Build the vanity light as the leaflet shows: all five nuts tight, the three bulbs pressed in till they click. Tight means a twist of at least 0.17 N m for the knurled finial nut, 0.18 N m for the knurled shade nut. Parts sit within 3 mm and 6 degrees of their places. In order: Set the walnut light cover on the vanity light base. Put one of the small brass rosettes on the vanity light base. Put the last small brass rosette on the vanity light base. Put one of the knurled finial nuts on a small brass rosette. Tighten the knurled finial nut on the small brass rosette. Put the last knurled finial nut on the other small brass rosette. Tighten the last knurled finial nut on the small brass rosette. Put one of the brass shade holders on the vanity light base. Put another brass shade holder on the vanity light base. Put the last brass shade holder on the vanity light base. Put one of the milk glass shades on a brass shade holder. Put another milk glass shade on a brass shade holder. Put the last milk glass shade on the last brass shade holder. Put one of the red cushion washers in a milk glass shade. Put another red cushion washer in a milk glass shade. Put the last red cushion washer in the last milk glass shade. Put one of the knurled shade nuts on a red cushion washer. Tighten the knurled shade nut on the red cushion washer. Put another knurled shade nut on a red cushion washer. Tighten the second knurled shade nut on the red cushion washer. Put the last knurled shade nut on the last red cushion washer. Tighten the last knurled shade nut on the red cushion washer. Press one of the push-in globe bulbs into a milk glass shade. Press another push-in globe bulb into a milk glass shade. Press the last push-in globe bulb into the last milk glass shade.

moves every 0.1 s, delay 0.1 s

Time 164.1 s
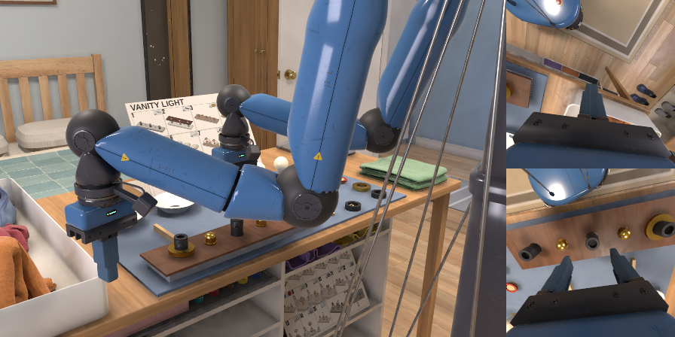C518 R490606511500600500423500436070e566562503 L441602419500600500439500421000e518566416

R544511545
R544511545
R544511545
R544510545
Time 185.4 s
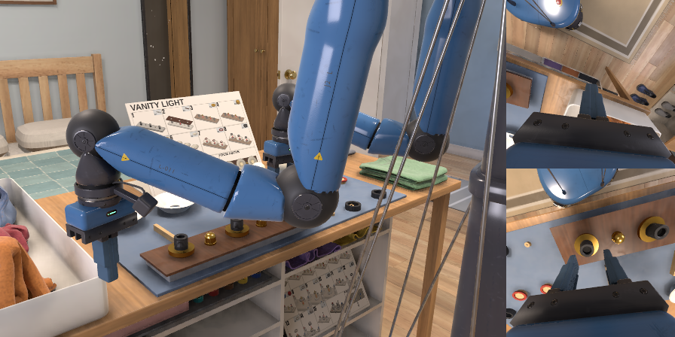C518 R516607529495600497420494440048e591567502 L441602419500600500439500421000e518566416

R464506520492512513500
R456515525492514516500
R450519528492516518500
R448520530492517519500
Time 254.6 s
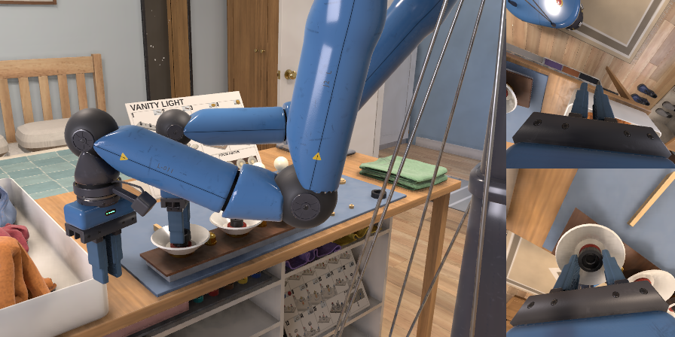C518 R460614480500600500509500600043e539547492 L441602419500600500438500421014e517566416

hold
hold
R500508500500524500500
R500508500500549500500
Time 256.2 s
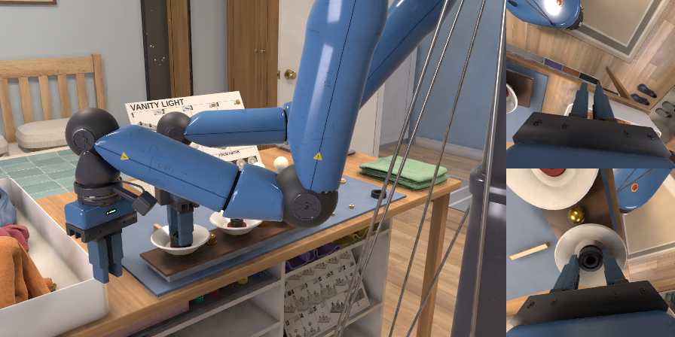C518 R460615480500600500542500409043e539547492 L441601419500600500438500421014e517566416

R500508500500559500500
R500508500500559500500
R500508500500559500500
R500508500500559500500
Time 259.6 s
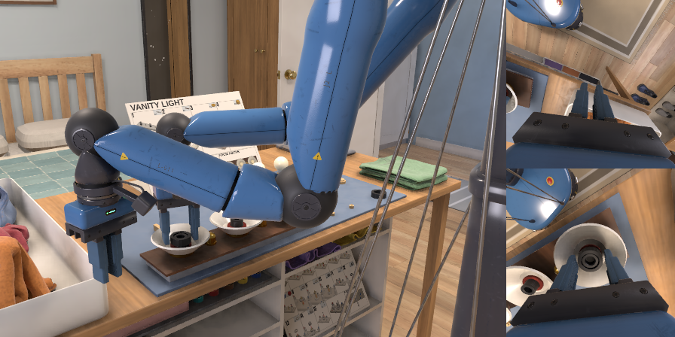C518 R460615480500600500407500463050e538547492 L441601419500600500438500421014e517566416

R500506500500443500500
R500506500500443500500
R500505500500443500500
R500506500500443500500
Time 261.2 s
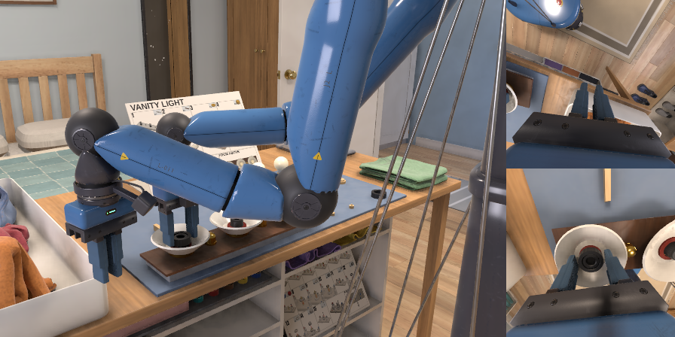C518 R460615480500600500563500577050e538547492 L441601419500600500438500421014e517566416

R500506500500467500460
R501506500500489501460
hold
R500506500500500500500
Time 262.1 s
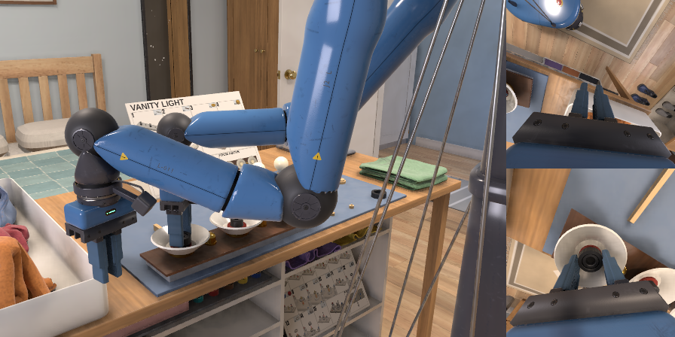C518 R460615480500600500517500599043e539547492 L441602419500600500438500421014e517566416

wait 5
R500504500
hold
hold
R500504500500525500500
R500504500500549500500
R500504500500556500500
R500504500500557500500
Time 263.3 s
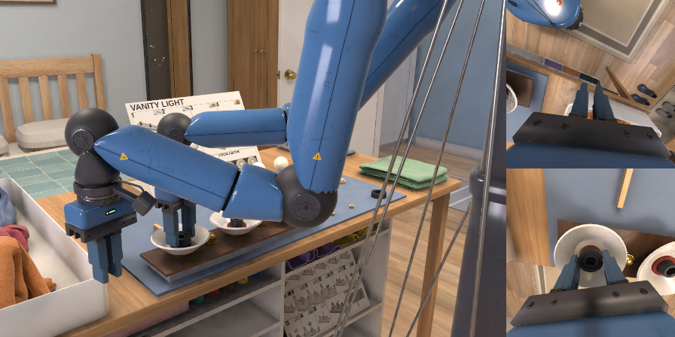C518 R460615480500600500560500580043e539547492 L441602419500600500438500421014e517566416

R500504500500558500500
R500504500500557500500
R500504500500557500500
R500504500500557500500
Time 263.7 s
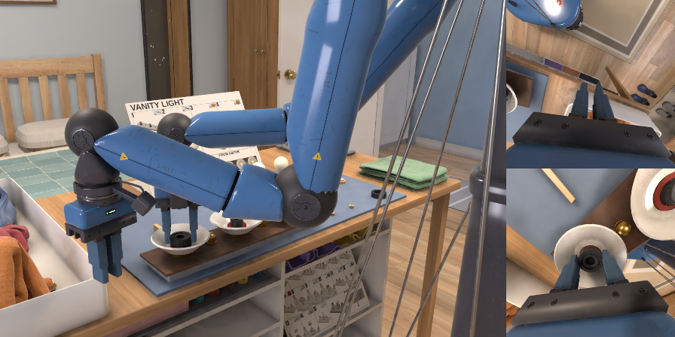C518 R460615480500600500600500504043e539547492 L441602419500600500438500421014e517566416

R500504500500557500500
R500504500500558500500
R500504500500558500500
R500504500500557500500
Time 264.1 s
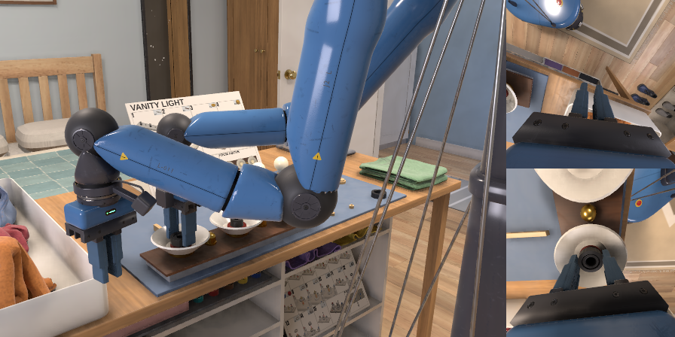C518 R460615480500600500566500425043e539547492 L441602419500600500438500421014e517566416

R500504500500557500500
R500504500500558500500
R500504500500558500500
R500504500500557500500
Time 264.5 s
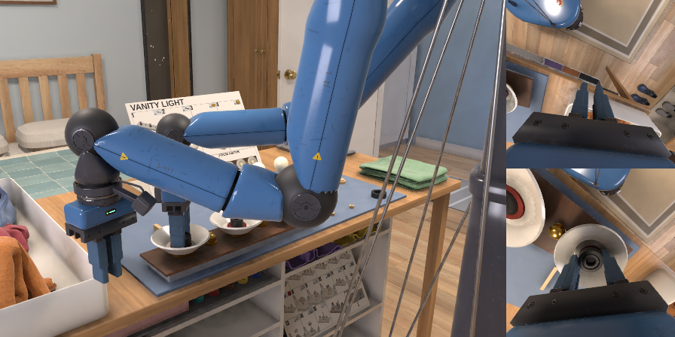C518 R460616480500600500483501401043e538547492 L441602419500600500438500421014e517566416

R500504500500557500500
R500504500500557501500
R500504500500557501500
R500504500500558500500
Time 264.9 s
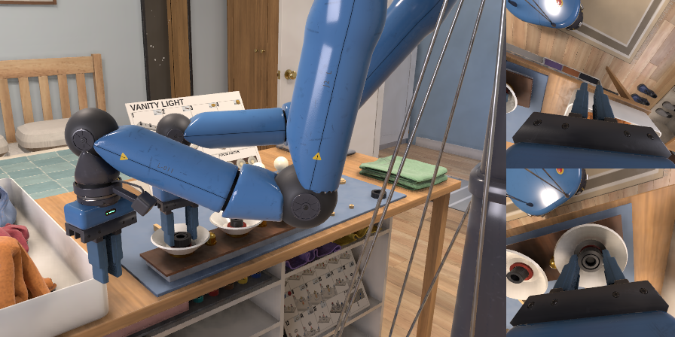C518 R460616480500600500419500441043e539547492 L441602419500600500438500421014e517566416

R500504500500558500500
R500504500500557500500
R500504500500557500500
R500504500500556500500
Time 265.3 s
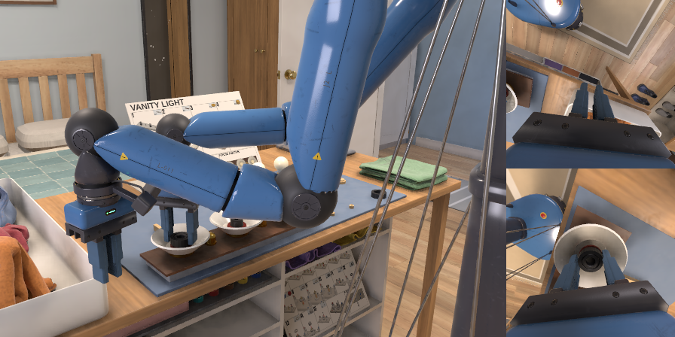C518 R460616480501600500407501536043e538546492 L441602419500600500438500421014e517566416

R500504500500551500500
R500504500500544500500
R500504500500531500500
R500504500500519500515
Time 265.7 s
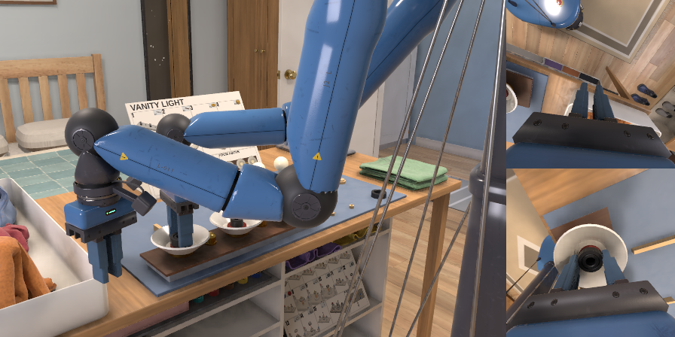C518 R460616480500600500454501589043e538547492 L441602419500600500438500421014e517566416

R500504500500509500507
hold
hold
hold
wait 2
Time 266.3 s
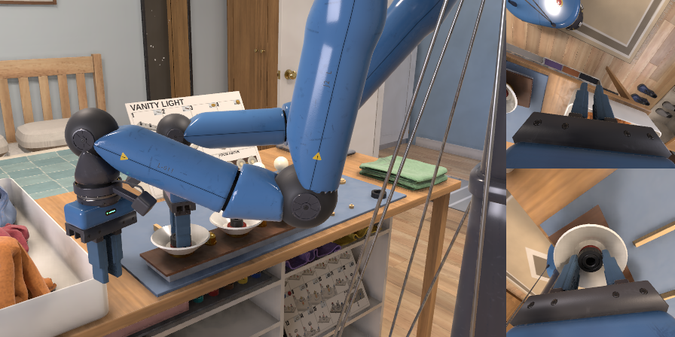C518 R460616480500600500465500594043e538547492 L441602419500600500438500421014e517566416

hold
hold
R501507500
hold
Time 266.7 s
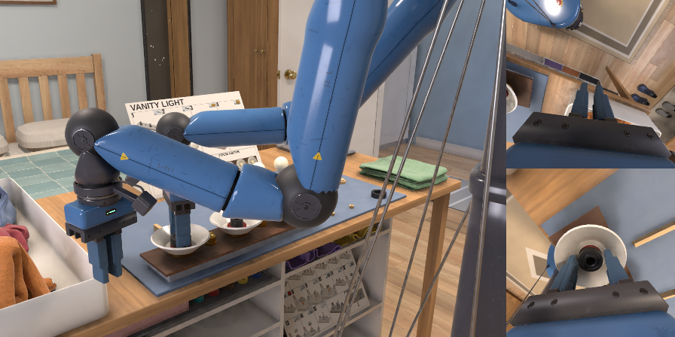C518 R460615480500600500465500594050e538546492 L441601419500600500438500421014e517566416

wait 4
R501506500
hold
hold
R500506500
hold
R500506500500496500500
R500506500500476500500
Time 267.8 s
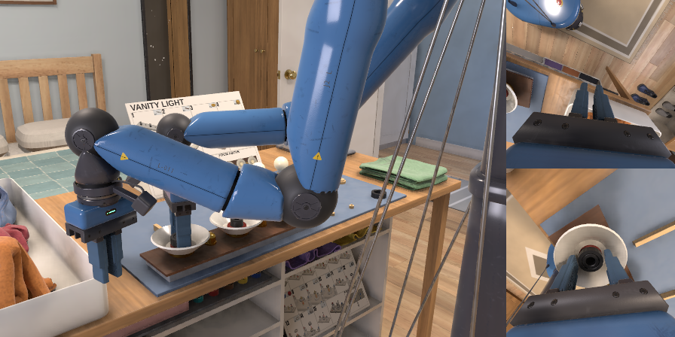C518 R460616480500600500465501594050e538547492 L441601419500600500438500421014e517566416

R500505500500454500500
R500505500500445500500
R500506500500443500500
R501506500500442500500
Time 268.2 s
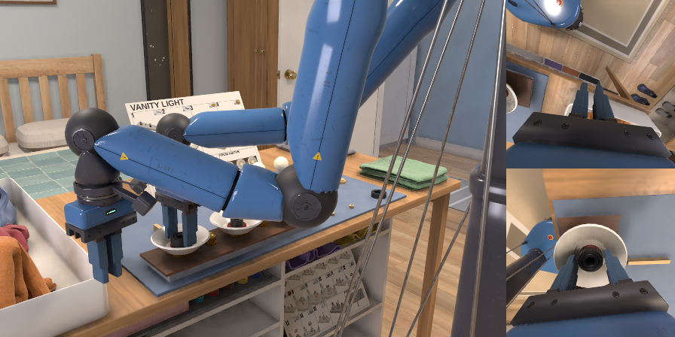C518 R460616480500600500419500558050e538546492 L441601419500600500438500421014e517566416

R501505500500443500500
R500506500500443500500
R500506500500443500500
R500505500500443500500
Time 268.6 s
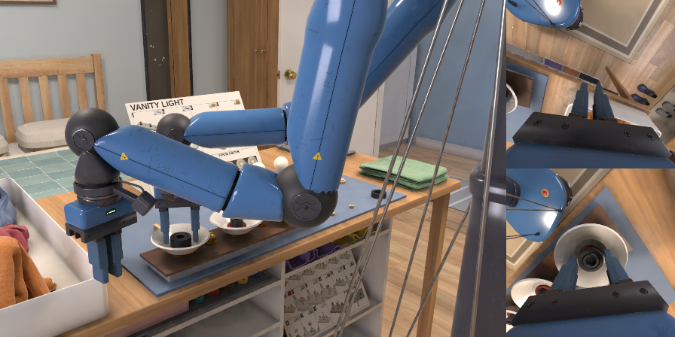C518 R460616480500600500403500474050e538547492 L441601419500600500438500421014e517566416

R500506500500443500500
R500506500500442500500
R501506500500442500500
R501505500500443500500
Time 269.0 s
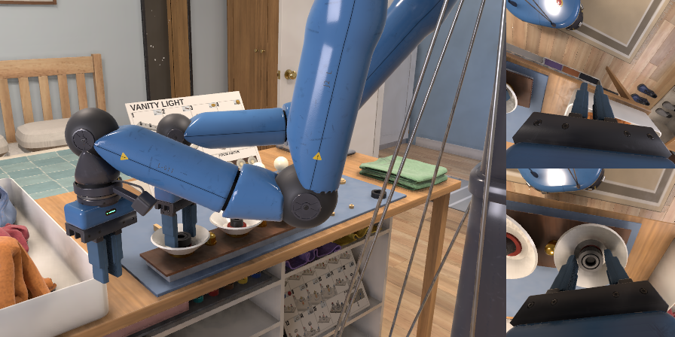C518 R460616480500600500459500409050e539547492 L441601419500600500438500421014e517566416

R500506500500443500500
R500506500500443500500
R500505500500443500500
R500505500500443500500
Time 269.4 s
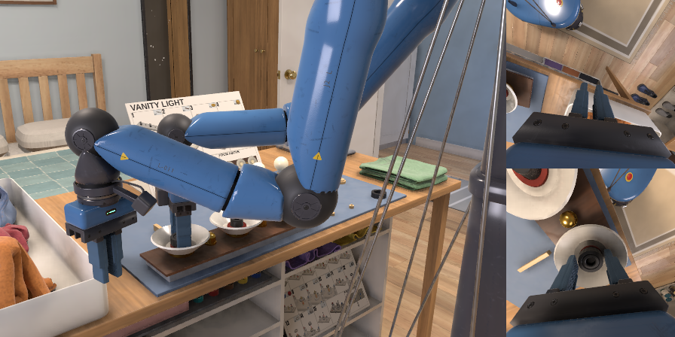C518 R460616480500600500545500411050e539547492 L441601419500600500438500421014e517566416

R500506500500443500500
R500506500501443500500
R500506500501442500500
R500506500500443500500
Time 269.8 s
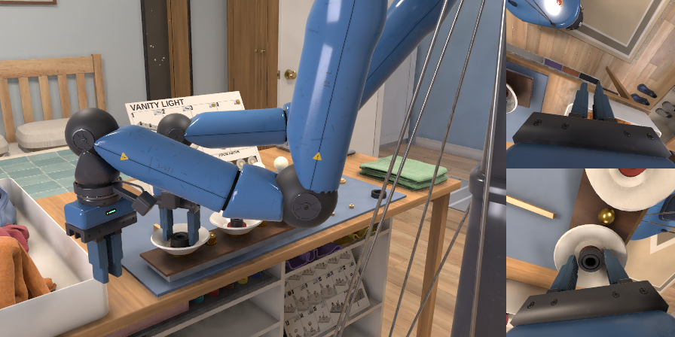C518 R460616480500600500598500478050e539547492 L441601419500600500438500421014e517566416

R500505500500443500500
R500505500500443500500
R501506500500443500500
R500506500500443500500
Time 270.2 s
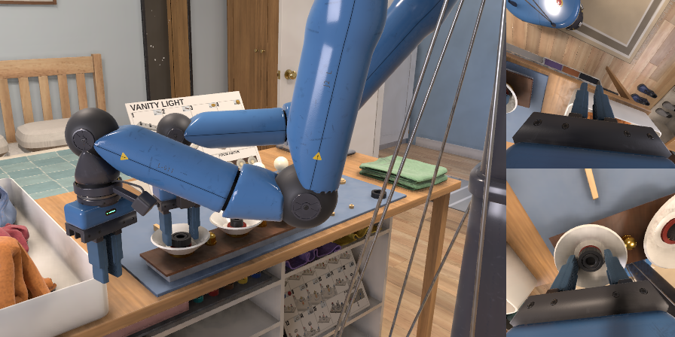C518 R460616480500600500579500562050e539547492 L441601419500600500438500421014e517566416

R500506500500446500460
R500505500500467500460
R501506500500489500460
hold
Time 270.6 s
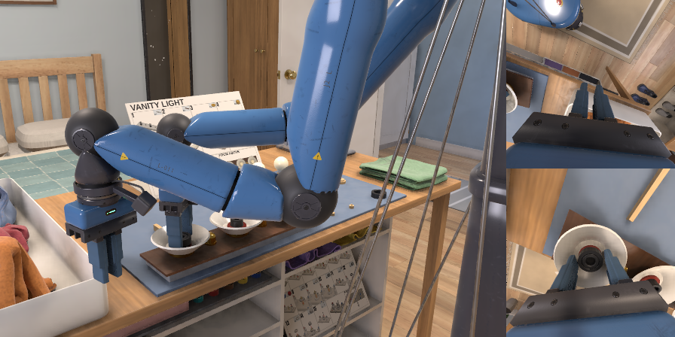C518 R460616480500600500518500598050e539547492 L441601419500600500438500421014e517566416

hold
hold
hold
R500505500500500500490
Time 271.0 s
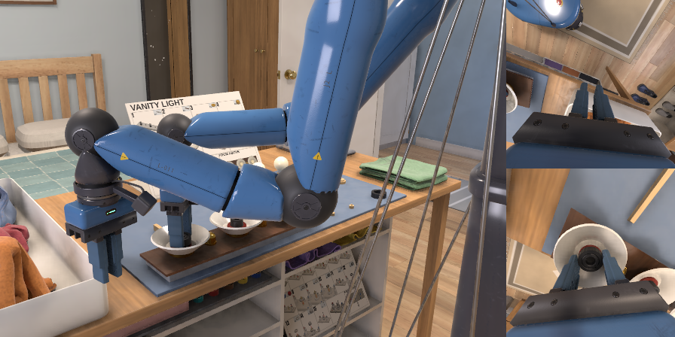C518 R460616480500600500517500599043e539547492 L441601419500600500438500421014e517566416

R500505500500500500490
R500505500500500500490
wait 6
R499505500
hold
hold
R499505500500525500500
R499505500500550500500
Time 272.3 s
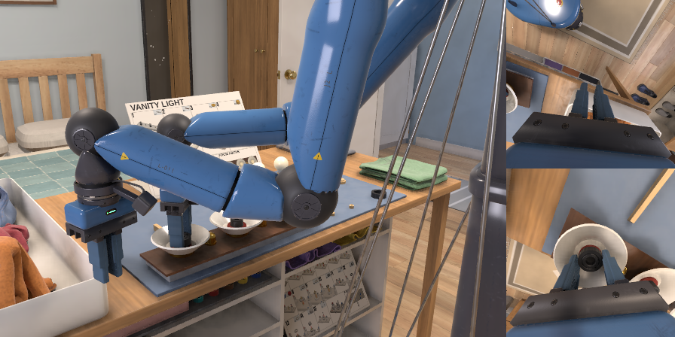C518 R460616480500600500516500599043e539547492 L441601419500600500438500421014e517566416

R499505500500557500500
R499505501500558500500
R499505501500558500500
R499505501500558500500
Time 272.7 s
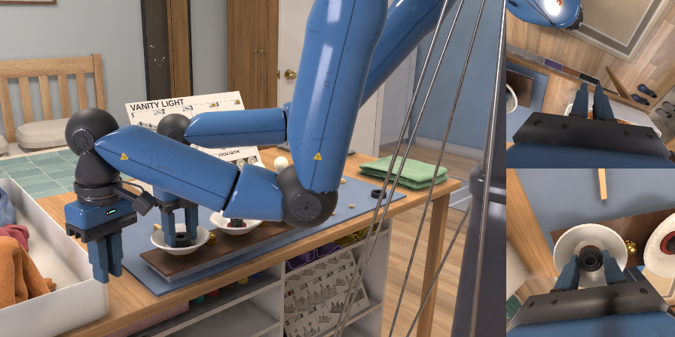C518 R460616480500600500576500565043e538547492 L441601419500600500438500421014e517566416

R500505501501558500500
R500505501501558500500
R500505501500558500500
R500505501500557500500
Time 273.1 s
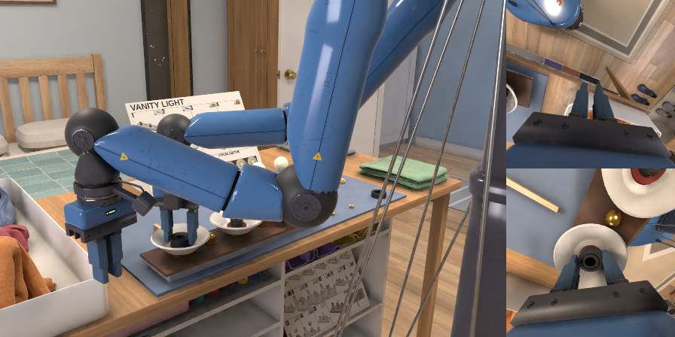C518 R460616480500600500596500471043e539547492 L441602419500600500438500421014e517566416

R500505501500557500500
R500505501500558500500
R500505500500558500500
R500505500500557500500
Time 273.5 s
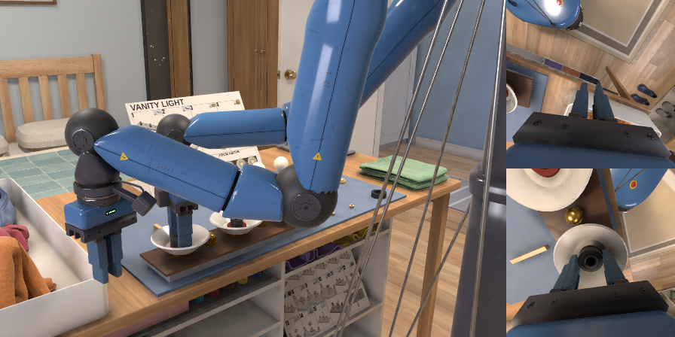C518 R460616480500600500548500412043e538547492 L441601419500600500438500421014e517566416

R500505500500557500500
R500505500500557500500
R500505500500557500500
R500505500500558500500
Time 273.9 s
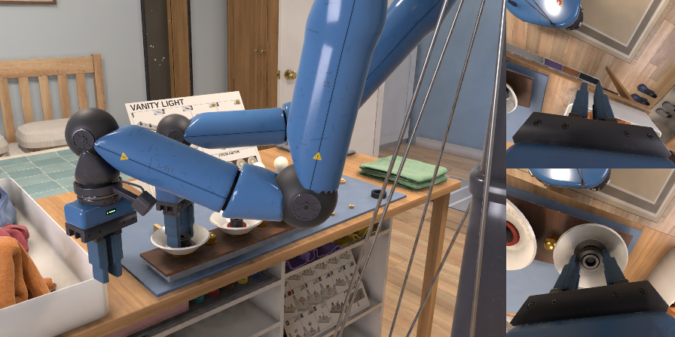C518 R460616480500600500452500412043e538547492 L441601419500600500438500421014e517566416

R500505500500558500500
R500505500500557500500
R500505500500557500500
R500505500500557500500
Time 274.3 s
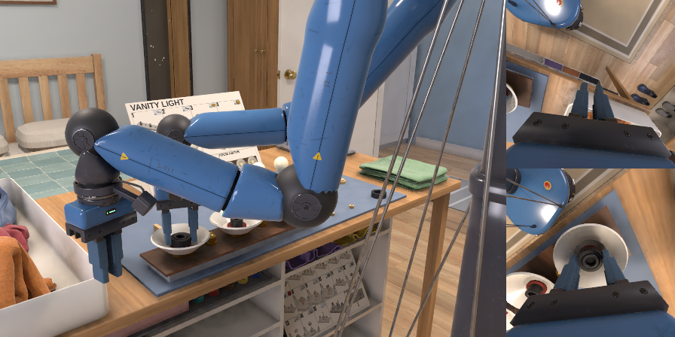C518 R460616480500600500402500482043e538547492 L441601419500600500438500421014e517566416

R500505500500557500500
R500505500500556500500
R500505500500551500500
R500505500500544500500
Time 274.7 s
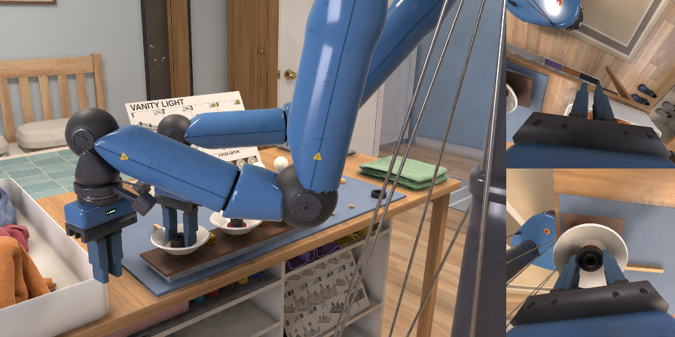C518 R460616480500600500423500564043e539547492 L441601419500600500438500421014e517566416

R499505500500531500500
R499505500500519500515
R499505500500509500507
hold
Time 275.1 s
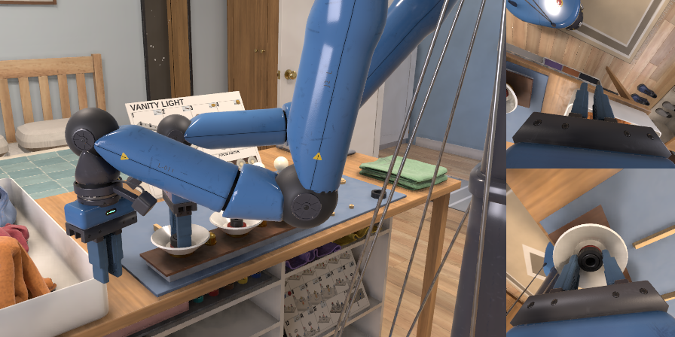C518 R460616480500600500463500593043e538547492 L441601419500600500438500421014e517566416

hold
hold
R501506500500500500500
hold
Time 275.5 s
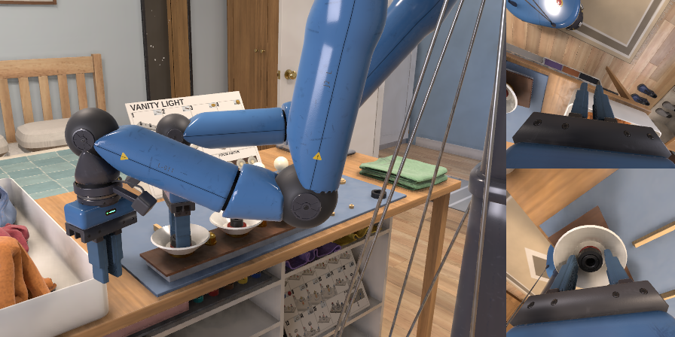C518 R460616480500600500465500594050e538546492 L441601419500600500438500421014e517566416

hold
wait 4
R501506500
hold
R500506500
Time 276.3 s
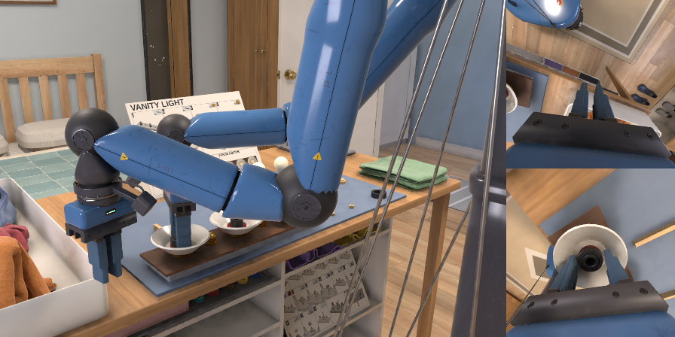C518 R460616480500600500465500594050e539547492 L441602419500600500438500421014e517566416

hold
R500506500500496500500
R500506500500476500500
R500506500500454500500
R500505500500445500500
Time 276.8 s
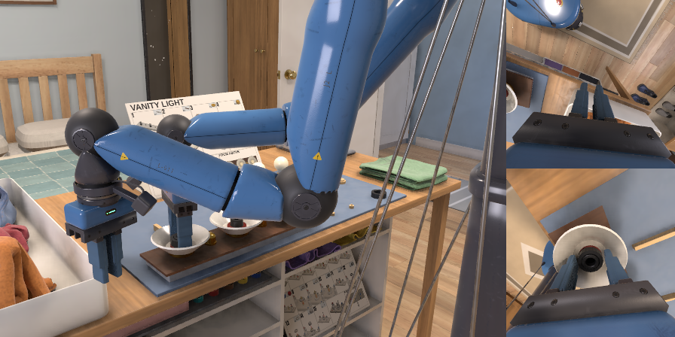C518 R460616480500600500458500591050e538547492 L441601419500600500438500421014e517566416

R500505500500444500500
R501506500500444500500
R501506500500444500500
R500506500500444500500
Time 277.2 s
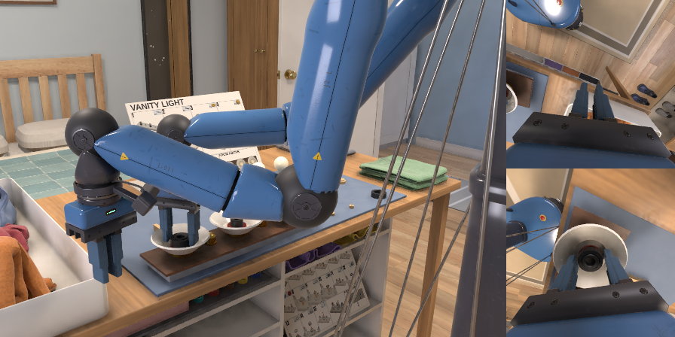C518 R460616480500600500402500519050e539547492 L441601419500600500438500421014e517566416

R500505500500443500500
R500505500500443500500
R500506500500444499500
R500506500500444499500
